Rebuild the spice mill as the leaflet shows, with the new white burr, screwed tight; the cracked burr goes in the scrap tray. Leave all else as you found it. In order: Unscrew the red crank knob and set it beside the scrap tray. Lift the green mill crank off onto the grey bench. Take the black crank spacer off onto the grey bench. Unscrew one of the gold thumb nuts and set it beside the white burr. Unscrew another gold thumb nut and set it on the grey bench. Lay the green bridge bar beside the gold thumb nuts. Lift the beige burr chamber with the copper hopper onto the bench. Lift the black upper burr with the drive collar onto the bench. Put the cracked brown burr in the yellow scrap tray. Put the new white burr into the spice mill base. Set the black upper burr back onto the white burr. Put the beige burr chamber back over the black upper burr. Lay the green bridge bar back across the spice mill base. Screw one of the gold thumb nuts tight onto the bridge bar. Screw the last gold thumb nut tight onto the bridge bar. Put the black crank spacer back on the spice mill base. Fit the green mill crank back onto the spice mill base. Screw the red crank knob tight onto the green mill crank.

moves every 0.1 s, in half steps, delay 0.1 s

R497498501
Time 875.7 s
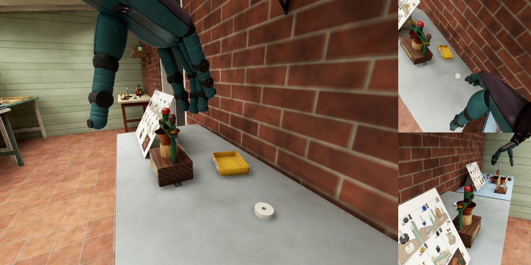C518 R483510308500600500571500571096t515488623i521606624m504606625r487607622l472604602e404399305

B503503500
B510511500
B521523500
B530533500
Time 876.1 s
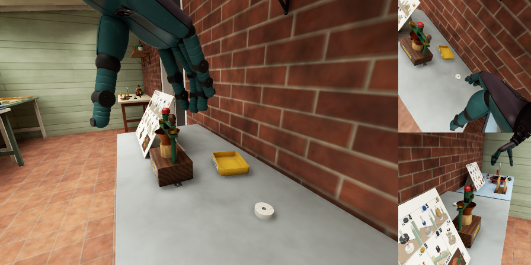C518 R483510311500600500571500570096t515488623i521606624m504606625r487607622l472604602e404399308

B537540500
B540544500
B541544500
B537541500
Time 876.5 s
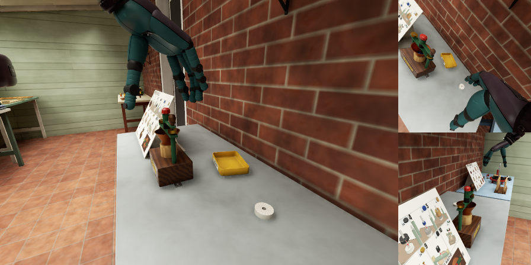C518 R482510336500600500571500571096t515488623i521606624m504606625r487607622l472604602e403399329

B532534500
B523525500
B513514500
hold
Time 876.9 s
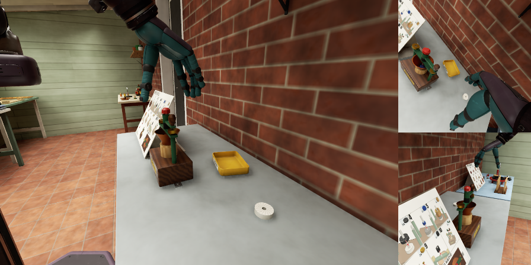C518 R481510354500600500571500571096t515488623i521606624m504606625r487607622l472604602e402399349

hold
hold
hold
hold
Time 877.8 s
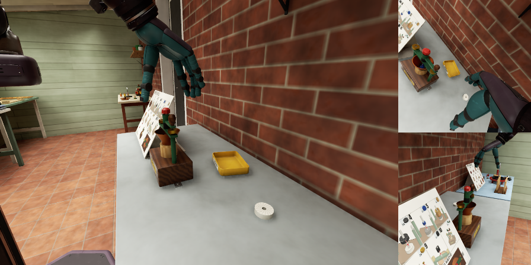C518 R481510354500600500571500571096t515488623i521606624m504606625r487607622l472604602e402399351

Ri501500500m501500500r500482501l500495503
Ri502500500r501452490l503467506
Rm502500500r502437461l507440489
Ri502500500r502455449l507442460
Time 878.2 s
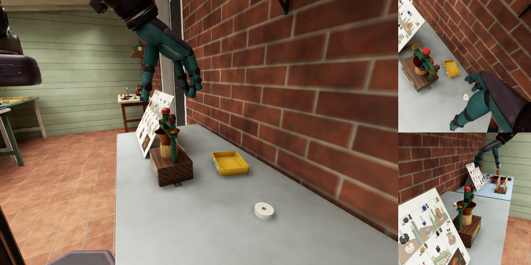C518 R481510354500600500571500571096t515488623i522605624m505606625r488572618l474584609e402399351

Rr501481460l502469454
Rr501498480l501494468
Rl501501491
R497498501500504500500t500501500i500499500m500499500r500500495l501500498
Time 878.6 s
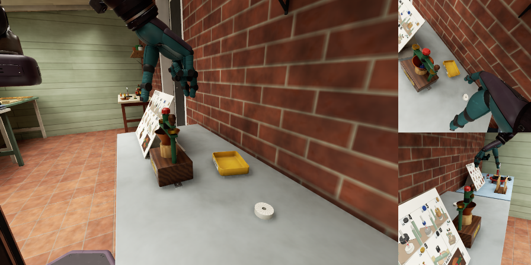C518 R481510354500600500571500571096t515488623i524605624m506606625r490540570l478539562e402399351

R495500509500528500500r500500498l500500498
R494500519500558500500t500502501i500498501m500497500r500500498
R490500531500590500500l500500498
R489500534500610500500t500503501i500497501m500497500
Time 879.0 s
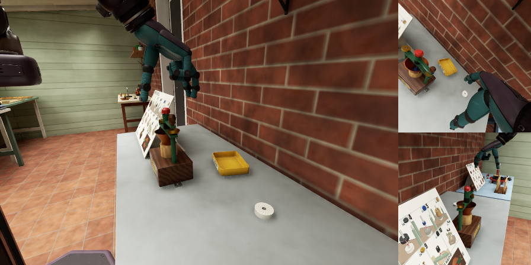C518 R481510355500600500583500556096t515489623i524604625m506604625r490540566l478539560e401397353

R487500536498618499500
R487502534498618499500t500503501i500499500
R488500532498614499500t500505501i500499500m500498500e519472627
R490500531498606499500t500513502i500495501m500494500r500500498l501501498e523484622
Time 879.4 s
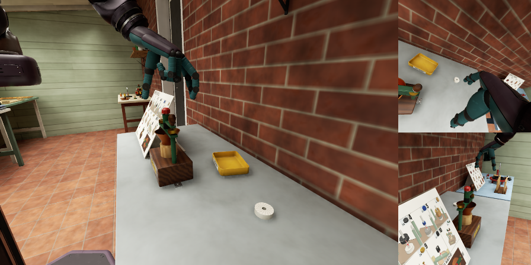C518 R480511361500600501600500493095t515492624i524601625m506602625r490540566l478539560e398390364

R491500529498602499500t500505501i500497501m500497500r500501500l501500500
R489502530497608501500t500499499i500498500m500498500r500500501
R485504533499618502500t500505500i500497500m500495500r500501500l500499500
R486504539499626502500t500498499i500500499m500498500r500500501l500500501
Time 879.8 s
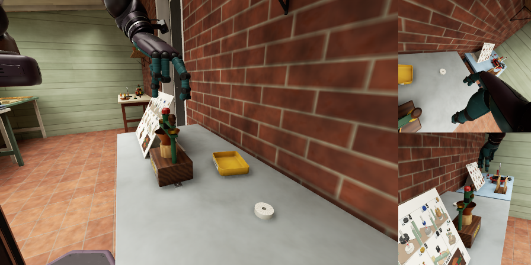C518 R479511366501600500577499436085t515498625i524598626m506598625r490540566l479539559e402388381

R485504541499628502500t500507501i500498500m500495500r500500499l500500499
R487502542499630502500t501520500i499491501m500489500r500500498l500501498
R489502541499630502500t500500499i500497500m500498500r500500501l500501500
R489502541502630501500t500504500i500497500m500496500r499500500l501500500
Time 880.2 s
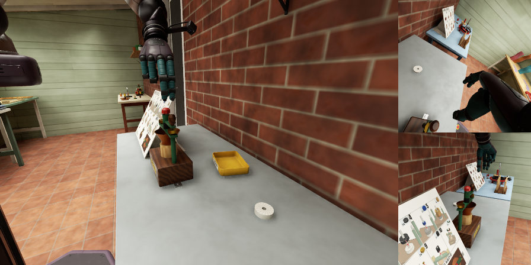C518 R477511371501600500523500403072t515506626i524594626m506592625r490540565l479539559e409394388

R491504541502630501500t499490499i500501499m500503500r500500502l500500501
R491504541502630501500t500495499l500500501e561572492
R491504541501630503500t500497499i500499499m500501500l500500501e559578451
R492504539501632503500t500504500i500499500m500495500r500500499e553580412
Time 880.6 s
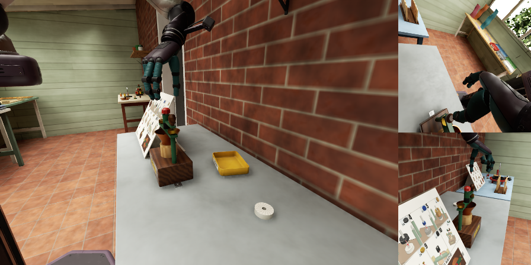C518 R476512379501600500442500418072t515504625i523591626m506591625r490540566l479539559e420404391

R491502535502630501500t500502500i500498500m500498500r500499500e541580387
R492502531500622500500t500509500i500496500m500495500r500500499l500500499e527574381
R491500529500610500500t500499500i500498500m500501500r500500501l501500500e513568385
R493500523502586501500t500504500i500499500m500498500r500500499e503554404
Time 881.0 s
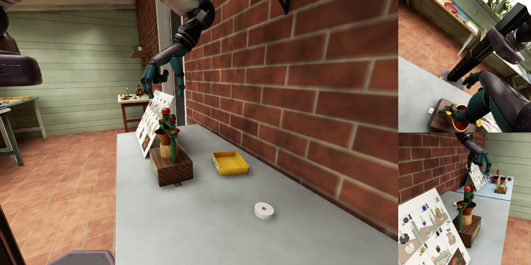C518 R474513385500600499403500477063t515509625i523588626m506587625r490540566l479539559e427416376

R495498515502560501500t500496500m500502500r500500501e497540428
R498498508503534499500m500501500
hold
R499500502501506498500
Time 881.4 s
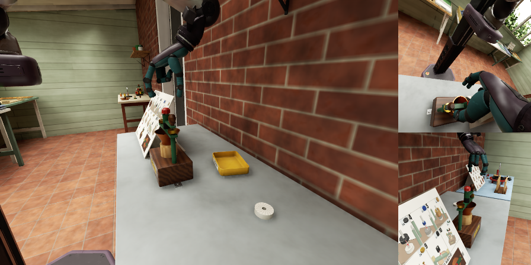C518 R474512387500600500401500510066t515507625i523588626m506588625r490540566l479539560e427423363

hold
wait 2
R496498499
hold
R494496498
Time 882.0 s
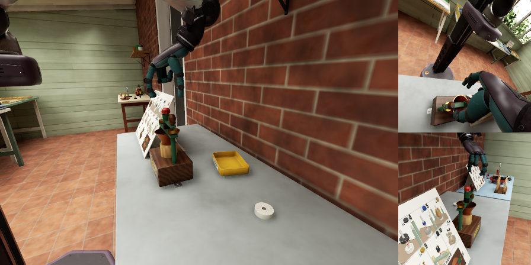C518 R474513388500600500401500512067t515506625i523588626m506588625r490540566l479539560e427424362

R492496498
hold
hold
hold
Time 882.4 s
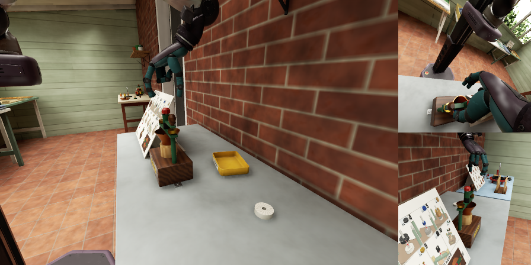C518 R473512387500600500401500512067t515506625i523588626m506588625r490540566l479539560e427423361

R495500511500542500500t500501500i500498500m500498500e492524453
R493502523500584500500t500507500i500496500m500496500r500500499l500500499e476542409
R488504532500618500500t500503500i500497500m500497500l499500500e457558369
R487500534500628500500t501514499i500493500m500493499r500500498l500500499e441562360
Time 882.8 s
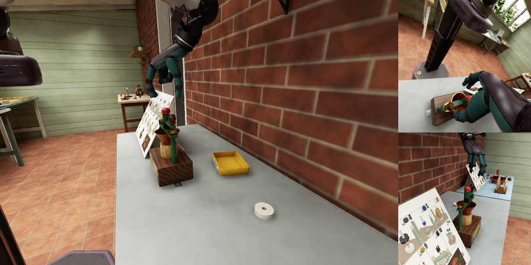C518 R473513390500600499407500538061t515509625i523585626m506585625r490540566l479539559e425426356

R486500538502632501500t500501500i500498500m500498500r500500501l500500501e426566360
R488498538503632499500t500512499i500493500m500493499r500500499l500500499e413562368
R489496541503632499500t499497500i500499500m500500501r500500501l500500501e409526394
R489494541503632497500t500499500
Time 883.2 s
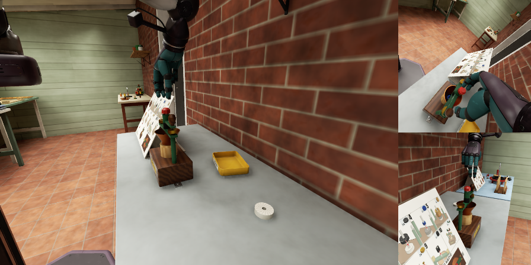C518 R471514395500600499458501591047t515518624i523580626m506580625r490540565l479539559e415436333

R489496541503632499500t500496500i501500500m500500501
R487500540503632499500t500501500i500499500m500499500
R486504539501628498500t500508499i500496499m500496499r500500499l500500499
R486508538501622498500t500501500i500499500m500499500r499500500
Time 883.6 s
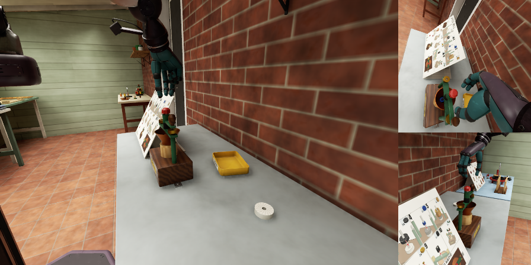C518 R469514402499600499531501595049t515516624i524579626m506580626r490540566l479539560e403427326

R489520530501598496500i500499500m500498500
R494538519503570497500l501500500
R498536508501540496500
Rr501500500
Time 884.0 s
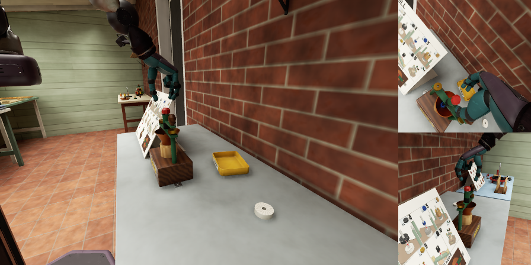C518 R468519407499600500575501566046t515516624i524578625m506578625r489540566l479539559e403402347

hold
hold
hold
hold
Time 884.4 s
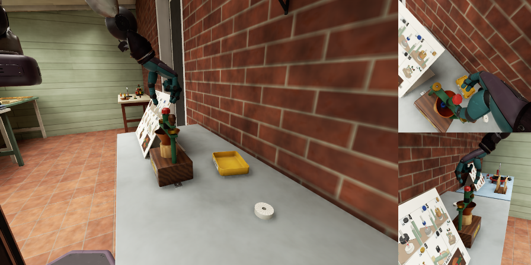C518 R468520407500600500579500562047t515516624i524578625m506577625r490540566l479539559e405400353

hold
hold
R499500502
hold
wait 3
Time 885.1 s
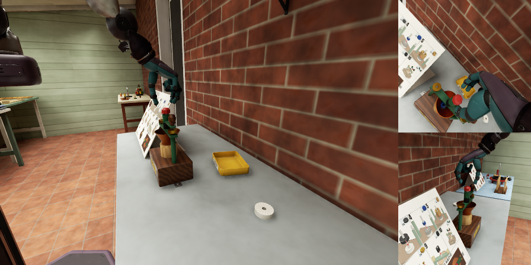C518 R468520407500600500578500562047t515516624i524578625m506577625r490540566l479539559e405400354

R499514497
R499528497
R499540497
R501538498t500506500i500494500m500494500
R500528500t500512500i500488500m500488500
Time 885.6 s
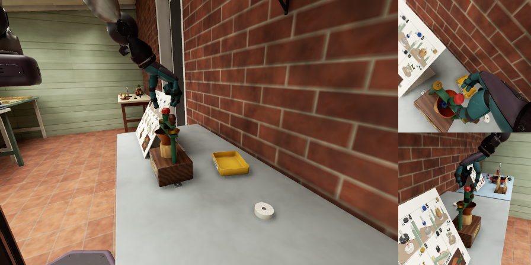C518 R468524407500600500579500562047t515516624i524578625m506577625r490540566l479539559e408402354

Rt500512500i500488500m500488500
Rt500511500i500487500m500487500
R496500499t500503500i500494500m500494500
Rt500501499i500499499m500499499
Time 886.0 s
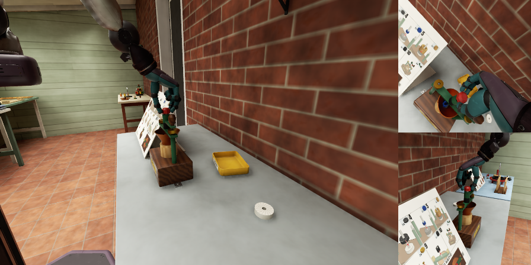C518 R469528407500600500579500562024t515526625i524565626m506565626r490540566l479539559e410404355

Rt501512497i499495498m500495497r500500499l500500499
Rt502523492i498490496m500490495r500500497l500500497
Rt503529490i498486496m500486494
Rt503527490i498486495r500500497
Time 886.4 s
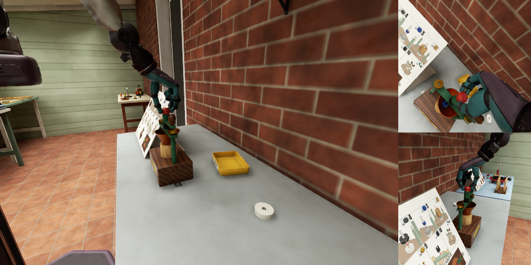C518 R468528407500600500579500562021t515528624i524565625m506564625r490540564l479539557e410404355

R497500501500494500500t503527490i498484495m499486494r500500497l501501498
R495502503500466500500l501501498
R495500503500432500500i497485495r500500497l501501498e481618352
R497500501502404501500r500500497l500500498
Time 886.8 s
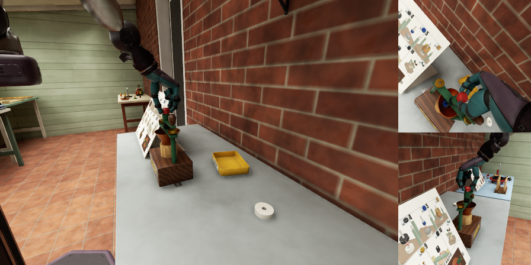C518 R468528407500600499572501569020t514528624i525563625m506563625r491540561l479540555e410406351

R498498499502382501500
R498498499503368499500t504528490r499501497l500500498e514688416
R498498499503360499500
R498498499502358501500
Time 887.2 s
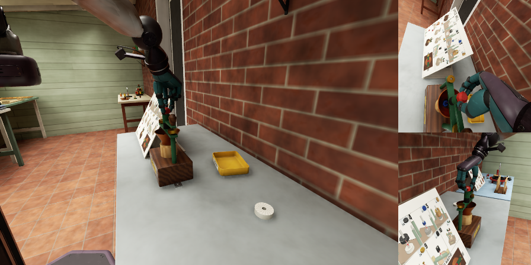C518 R468528407500600499514501599020t515528624i524564625m505563625r490540558l479540553e408435327

R498498499502356501500r500501499l500501499
R497498501501356503500
R497498501501356503500
R497498501499356502500r500502499
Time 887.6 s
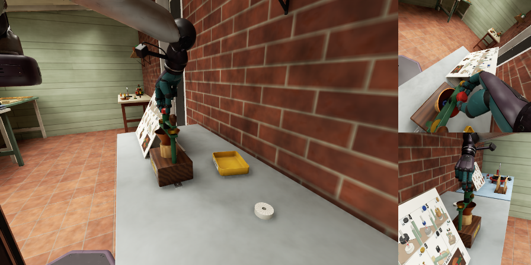C518 R469528407501600500437501578020t516528624i524564625m505563625r490541557l478541551e420450335

R497498501499356502500
R497498501497356501500
R497498501497356501500e541468603
R497498501498356499500e529434601
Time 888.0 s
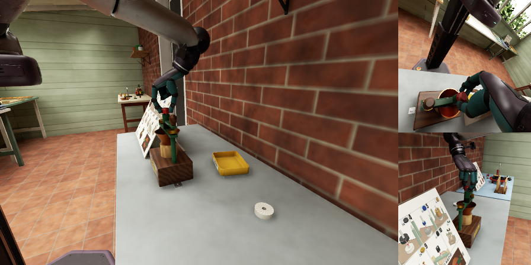C518 R469528407501600501400500507020t516528624i524564625m505563625r490543556l478541551e431452352

R498498499498356499500e516420589
R498498499497356501500
R498498499497356501500t500527490
R498498499497356501500
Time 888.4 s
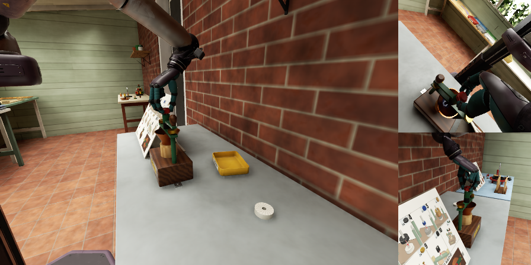C518 R469528407500600500427501432020t517529624i524564625m505563625r490543556l478541551e435441366

R498498499500356500500
R497498501500358500500e478446485
R497498501498358499500
R497498501498358499500e464448453
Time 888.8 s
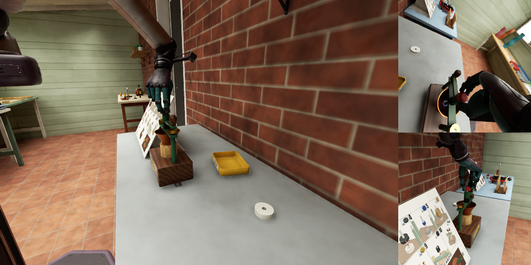C518 R469528407500600501501501400020t516529624i524564625m505563625r490543556l478541551e432432368

R497498501498358499500
R497498501500358500500
R498498499500358500500e438454418
R498498499500358500500
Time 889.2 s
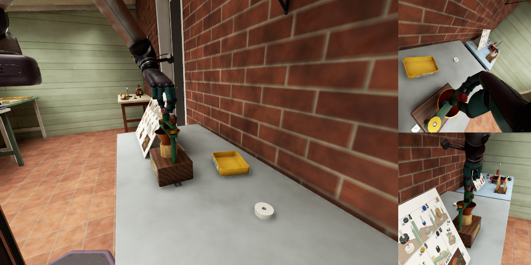C518 R469528407500600500574500433020t515529624i524564625m505563625r490543556l478541551e425423359

R496498499501358498500e427470410
R496498499501360498500
R496500499501364498500e438464451
R497500501500368500500
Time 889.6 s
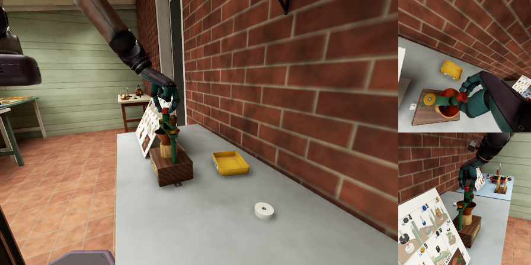C518 R468528407500600499600501508020t515529624i524564625m505563625r490543556l478541551e414416345

R497500501503372499500
R499498502503374499500e510442589
R499498502503370499500
R499498502502366501500
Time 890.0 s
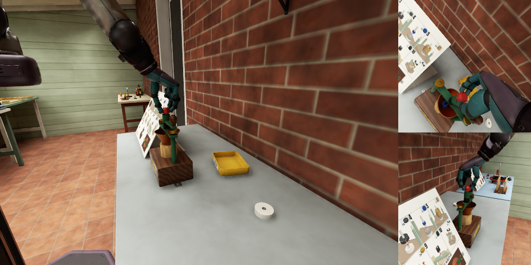C518 R468528407501600500568500573020t515529624i524563625m505563625r490543556l478541551e410406351

R499498502499362502500
R497498501499360502500
R497498501499358502500
R497498501499358502500
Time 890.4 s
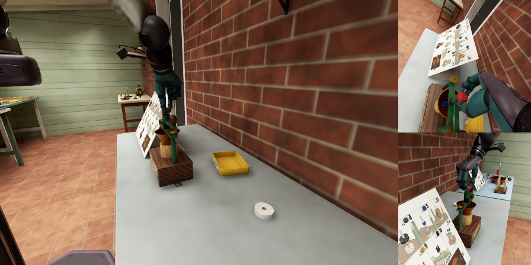C518 R468528406501600500494500600020t515529624i524563625m505563625r490543556l478541551e417409360

R499498502499358502500
R499498502500358500500
R499500502500358500500e548552580
R497500503498358499500
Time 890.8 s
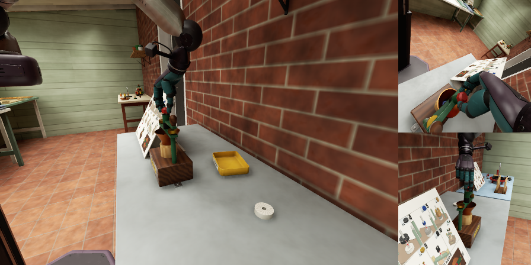C518 R469528406501600501423500564020t514529624i524563625m505563625r490543556l478541551e427419368

R497500503498358499500
R499500504497360501500
R497500503499378502500e512514550
R497500503499398502500e513530493
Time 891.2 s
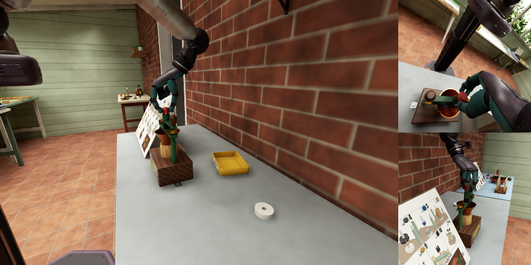C518 R469528406500600501401500488020t514528624i524563625m505563625r490543556l478541551e432423381

R495500503499416502500e515560438
R495500503500426500500t502524492i497488496m501490496e518596401
R497500503501446498500t500511498i499495499m501496499e516604409
R499498504501466498500t499500500i500501500m500501500e508584433
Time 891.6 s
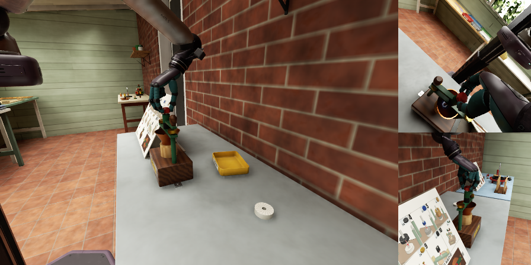C518 R469528406499600500419499441020t516527624i524562625m505562625r490543556l478541551e434431375

R499500504501484498500t499498500i500503500m499504500
Rt499497500i500505500m499506500
Rt499491499i500512500m500513500r500499504l500499502
Ri500511500m501512500l500498505
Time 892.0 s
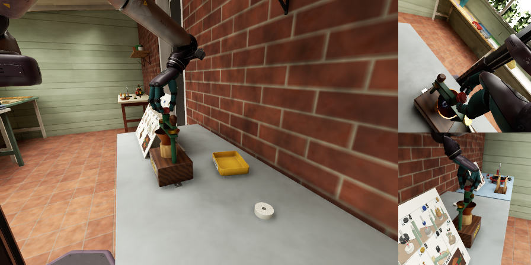C518 R469527407499600500426500433028t515524625i524567625m505567625r490543556l478541551e435441367

Rt500495500m501507500r500498507
Ri499502500m501502500
R498498499501518498500r499501503l500500502e500512492
R496498499501558498500r500500502
